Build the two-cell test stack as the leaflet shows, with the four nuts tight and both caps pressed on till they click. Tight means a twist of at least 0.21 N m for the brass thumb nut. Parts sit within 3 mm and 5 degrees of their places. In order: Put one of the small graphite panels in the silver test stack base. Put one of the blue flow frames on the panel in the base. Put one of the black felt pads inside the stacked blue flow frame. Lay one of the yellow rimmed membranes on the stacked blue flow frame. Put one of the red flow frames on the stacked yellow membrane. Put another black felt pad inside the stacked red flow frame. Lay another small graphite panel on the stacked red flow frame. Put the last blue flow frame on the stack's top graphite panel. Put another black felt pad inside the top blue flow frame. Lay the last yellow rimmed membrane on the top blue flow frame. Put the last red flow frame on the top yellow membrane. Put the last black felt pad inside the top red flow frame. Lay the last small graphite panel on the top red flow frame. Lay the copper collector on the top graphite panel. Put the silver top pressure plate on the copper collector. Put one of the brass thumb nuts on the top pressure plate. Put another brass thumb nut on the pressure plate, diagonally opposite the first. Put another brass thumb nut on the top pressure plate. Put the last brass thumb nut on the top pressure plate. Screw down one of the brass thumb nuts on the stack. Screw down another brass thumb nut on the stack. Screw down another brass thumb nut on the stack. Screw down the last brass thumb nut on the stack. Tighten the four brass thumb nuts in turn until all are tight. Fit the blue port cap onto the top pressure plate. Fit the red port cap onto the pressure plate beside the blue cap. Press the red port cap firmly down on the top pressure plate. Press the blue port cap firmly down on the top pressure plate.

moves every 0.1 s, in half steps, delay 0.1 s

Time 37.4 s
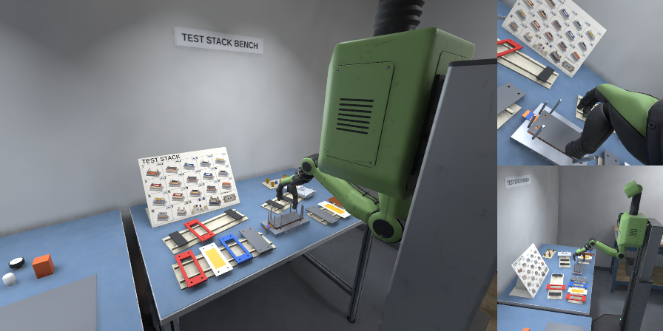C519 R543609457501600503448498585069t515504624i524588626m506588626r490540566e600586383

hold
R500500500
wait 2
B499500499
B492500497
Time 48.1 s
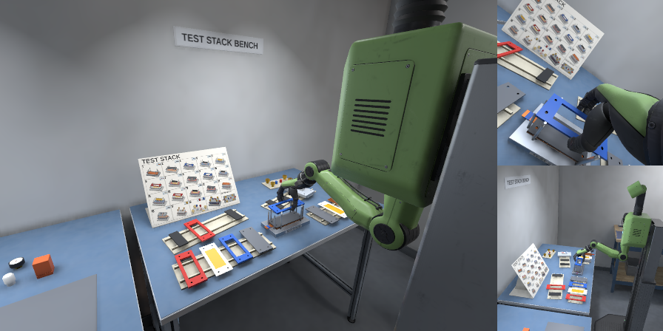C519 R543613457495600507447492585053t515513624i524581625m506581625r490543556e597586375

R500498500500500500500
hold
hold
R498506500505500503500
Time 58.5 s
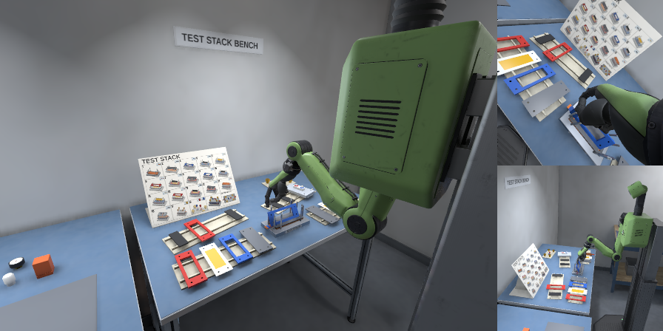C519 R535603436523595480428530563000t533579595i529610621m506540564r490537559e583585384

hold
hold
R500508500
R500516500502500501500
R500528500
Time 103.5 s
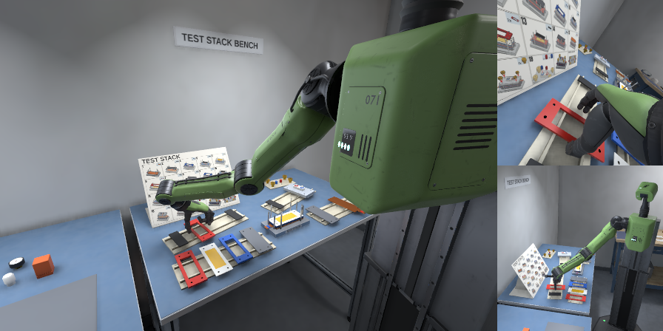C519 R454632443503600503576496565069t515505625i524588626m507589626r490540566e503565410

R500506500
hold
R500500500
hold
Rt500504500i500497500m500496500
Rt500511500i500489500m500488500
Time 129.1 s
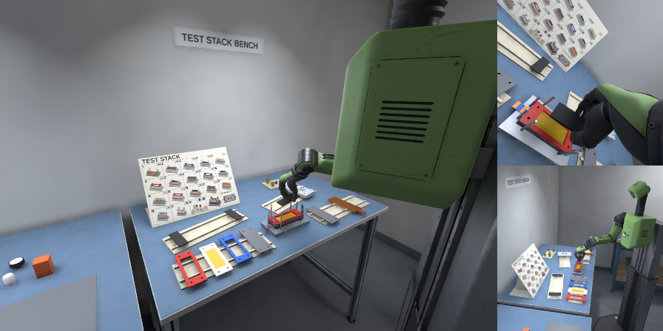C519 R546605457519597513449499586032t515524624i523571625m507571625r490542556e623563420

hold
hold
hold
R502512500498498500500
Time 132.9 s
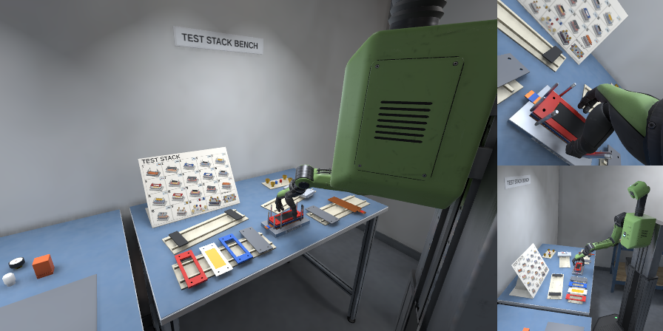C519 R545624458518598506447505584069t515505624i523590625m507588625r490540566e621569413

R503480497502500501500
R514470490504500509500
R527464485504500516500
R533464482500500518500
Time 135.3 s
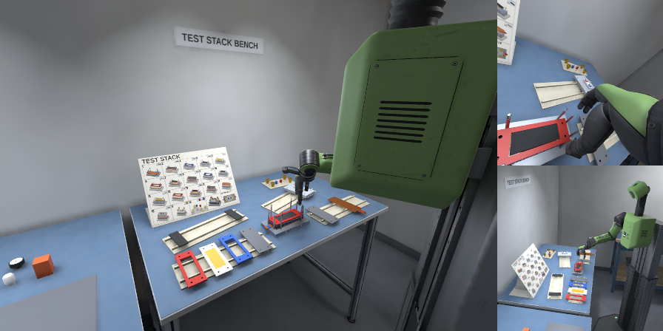C519 R557607462501600504520496598069t515505624i524589625m507588625r490540566e625559424

hold
B500500498
B500500488
B500500472
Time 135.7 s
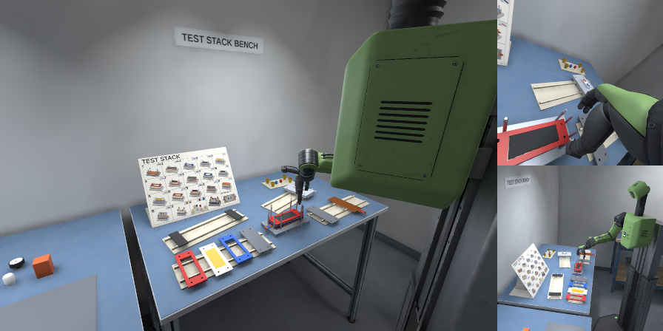C519 R557607462502600504521496598069t515505624i524589625m507588625r490540566e626559423

R502500500 B500500458
R504500499500500500500 B500500454
B500500462
B500500480
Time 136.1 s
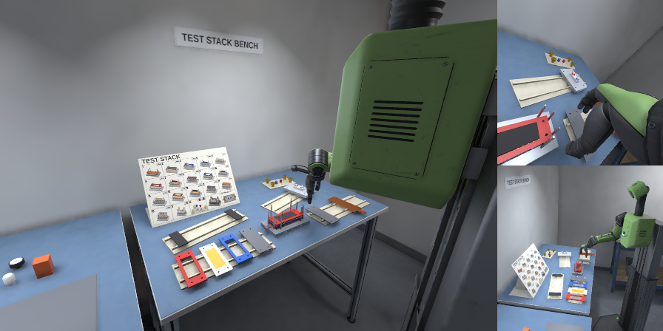C519 R573607463502600504532496595069t515505624i524589625m507588625r490540566e636559416

hold
R496500501
hold
hold
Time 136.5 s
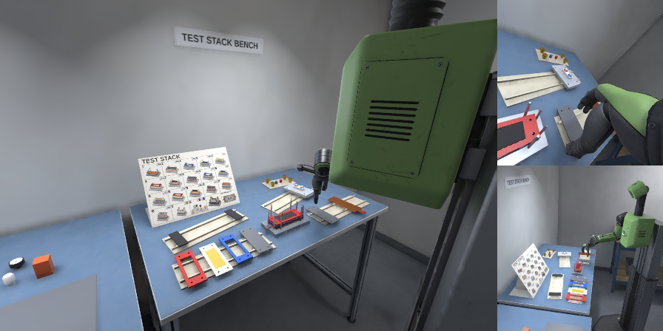C519 R575607463502600504534496594069t515505624i524589625m507588625r490540566e637559416

hold
R505508505500508500500
R513516513500518500500
R522528522500530500500
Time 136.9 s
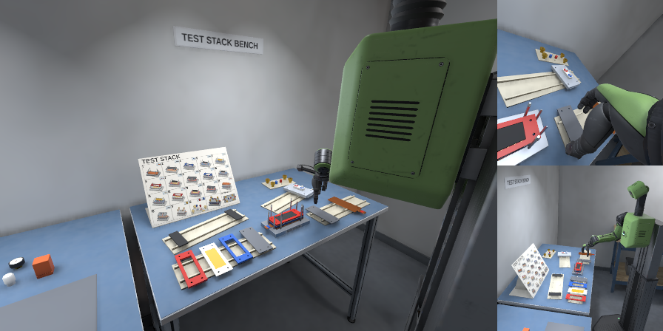C519 R576608464502600503538496592069t515505624i524589625m507588625r490540566e636560415

R529538526500540500500
R531546526500544502500
R530546524500544502500
R529548520500544500500
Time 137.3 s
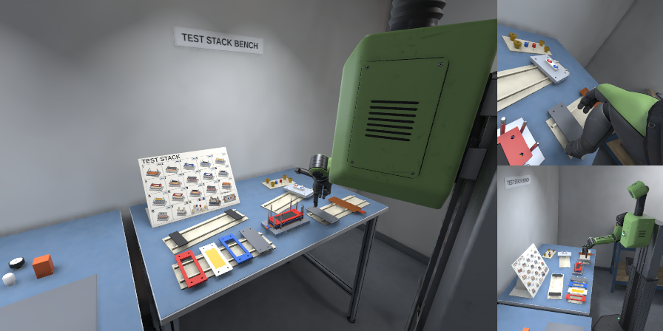C519 R582617469502600503563497577069t515505624i524589625m507588625r490540566e630565415

R526546516500542500500
R519534512502532500500
R512520507502520500500
R507510503500510500500
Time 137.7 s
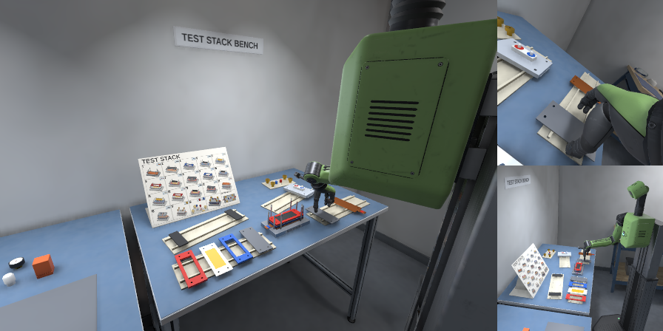C519 R586626472503600502582496557069t515505624i524589625m507588625r490540566e625569415

hold
hold
hold
hold
R500508502
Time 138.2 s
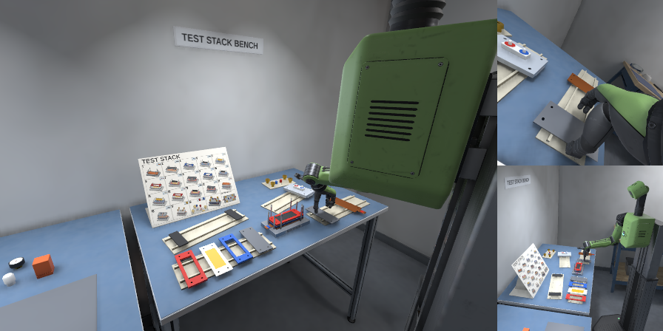C519 R587626472503600502583496555069t515505624i524589625m507588625r490540566e625569415

R500516502499500502500
R500524502
R500528502499500504500
R500524500
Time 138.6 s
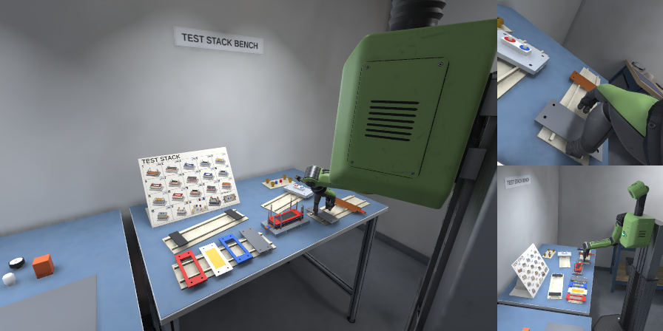C519 R587631473501600501583499555069t515505624i524589625m507588625r490540566e624570414

R500516498499500502500
hold
hold
R500500500
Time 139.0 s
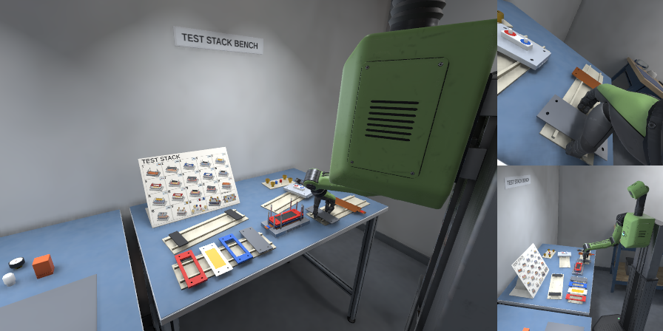C519 R587633473500600500583500555069t515505624i524589625m507588625r490540566e623570413

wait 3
Rt500509500i500491500m500492500
Rt500512500i500487500m500488500
Rt500512500i500488500m500488500
Rt500503500i500499500m500500499
Rt501509499i500499500m499499499r500501498
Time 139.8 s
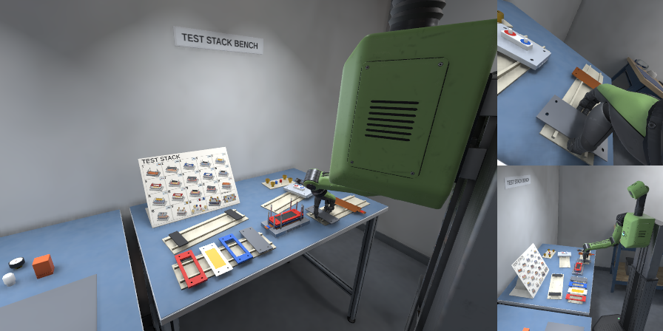C519 R587633473500600500583500555055t515511625i524580626m507580626r490540566e623570413

Rt501515499i499497500m499497499r500500497
Ri499495500m500494499
Rt500515498i499491499m500491498r500500497
R500496500t500514498r500500497
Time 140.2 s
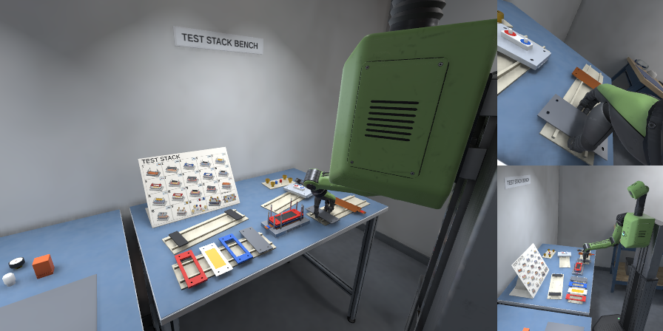C519 R587633473500600500583500555054t515514625i523582626m506582625r490540563e623570413

R500490500
R498480500501500498500m500492499r500500497
R498466499503496495500
R492454500503488497500
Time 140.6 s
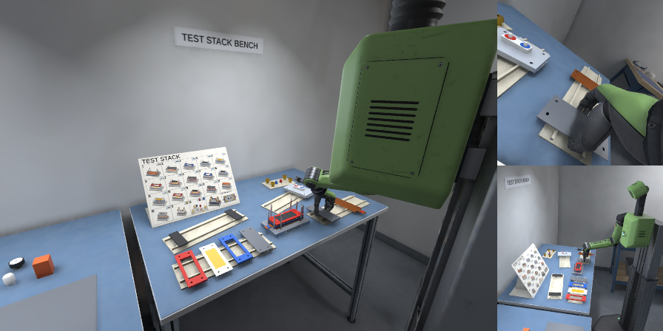C519 R587629473502600502583498556053t515513624i523581625m506581625r490540559e624569414

R482448502503480497500r500501498
R470440505501472498500
R458434504502466500500
R445432501503460503500t501515498r500501498
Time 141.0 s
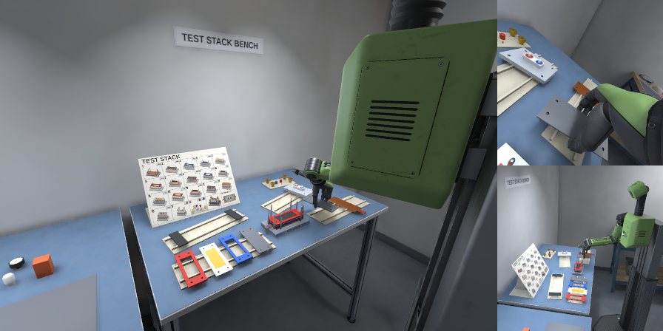C519 R581616474502600504570495571053t515513624i523581625m507581625r490541557e627566417

R435434493503454505500
R427446486499450504500
R425462479497450503500
R424478473495450505500
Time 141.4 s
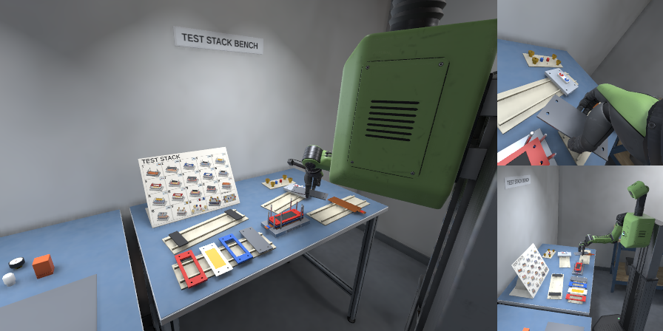C519 R566605471498600504540497591053t515513624i523581625m507581625r490542556e626566418

R423488469495448503500
R422494467497448503500
R424498465497448503500
R423502463499450504500
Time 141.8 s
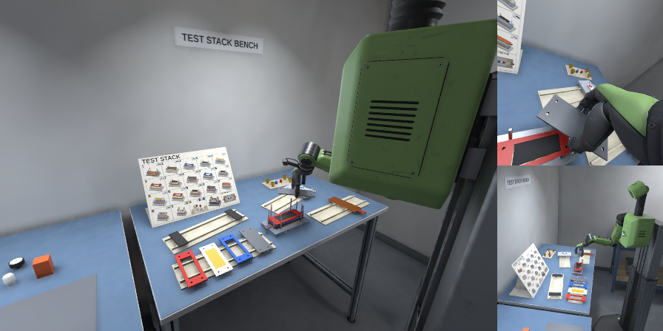C519 R550603464495600500503501600053t515513624i523581625m507581625r490542556e619573413

R421504461501450504500
R420506457502448501500
R418508456505448503500
R417510452507450503500
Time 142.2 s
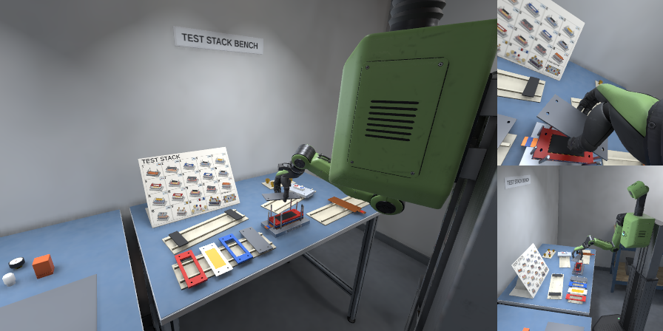C519 R533604456494600499465498594053t515513624i523581625m507581625r490542556e608581402

R416510450509450502500
R416508448511450504500
R417508446513452503500
R429508453513460501500
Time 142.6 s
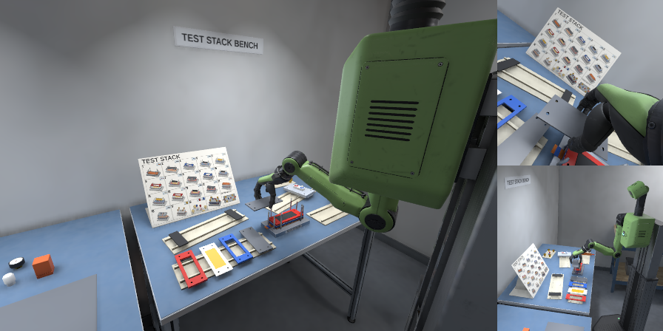C519 R515606445492600504433491574053t515513624i523581625m507581625r490542556e594586388

R449506465509472502500
R471502480504484501500
R488500491
R497500497
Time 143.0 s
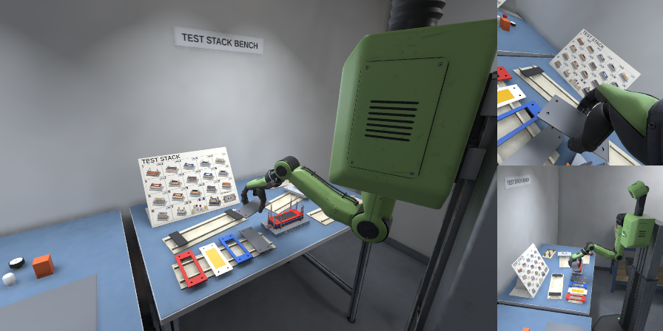C519 R507606441491599508424488563053t515513624i523581625m507581625r490542556e587586382

hold
hold
B500500495
B500500483
B500500465
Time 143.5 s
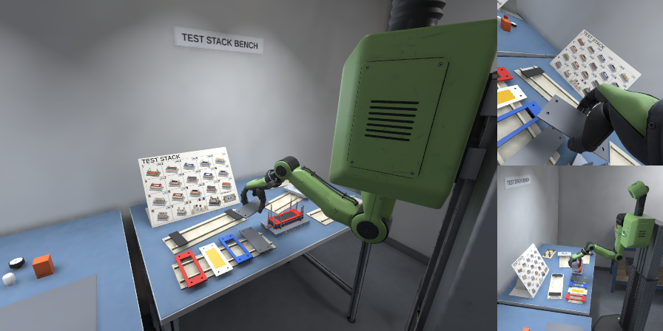C519 R508606441490599508424488564053t515513624i523581625m507581625r490542556e588586382

R502500501 B500500450
B500500439
R502500500 B500500435
B500500436
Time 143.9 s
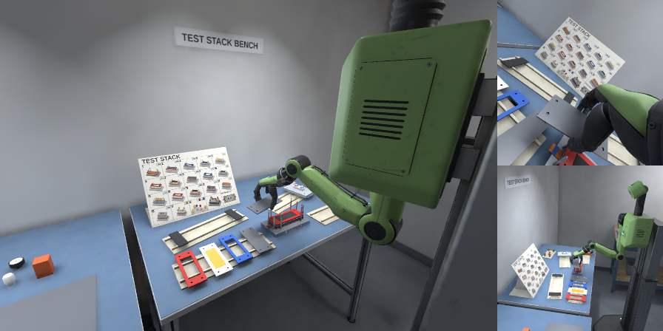C519 R525606450492599509435488575053t515513624i523581625m507581625r490542556e595586379

B500500444
B500500457
B500500474
hold
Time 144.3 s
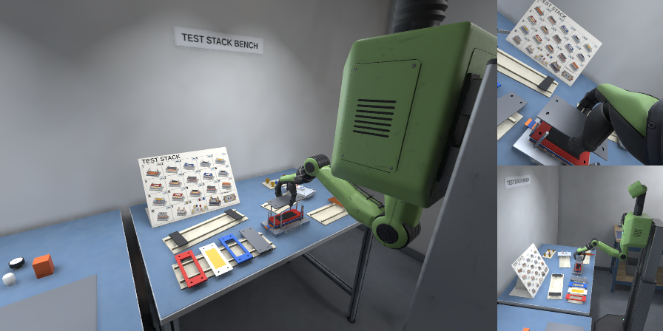C519 R543607456493599510448488584053t515513624i523581625m507581625r490542556e601586375

R498500500
hold
hold
R500498500
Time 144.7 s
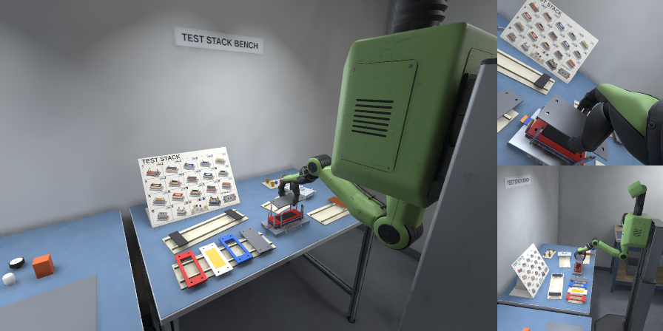C519 R544607456493599510448488585053t515513624i523581625m507581625r490542556e601586375

hold
hold
R497510503
R495518505
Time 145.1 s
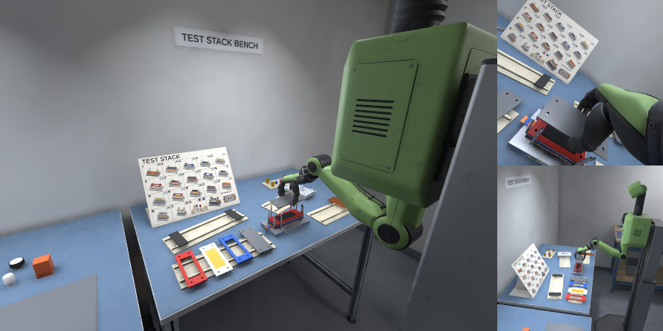C519 R543607456493599510448488585053t515513624i523581625m507581625r490542556e600586375

R495522505502498500500
R497522505
R499516502
R500510500
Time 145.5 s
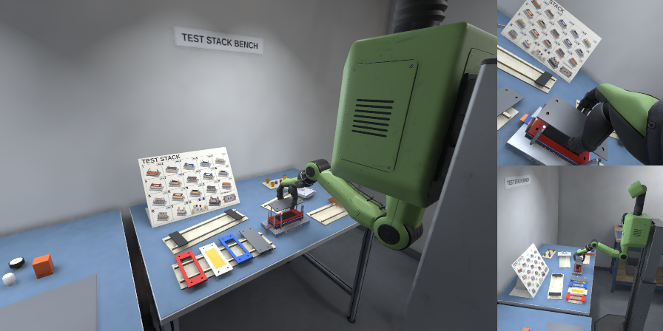C519 R543612457493599511447487584053t515513624i523581625m507581625r490542556e600586375

R503504495
R504502493
R501502498496500499500
R500504500493500496500
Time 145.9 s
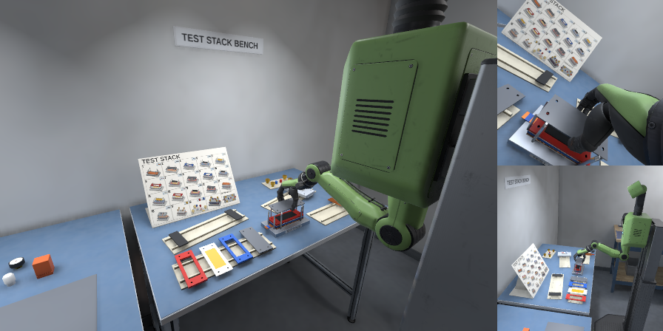C519 R543613456494599510447488584053t515513624i523581625m507581625r490542556e601586374

R499504502493500496500
R499504502
R499502502
hold
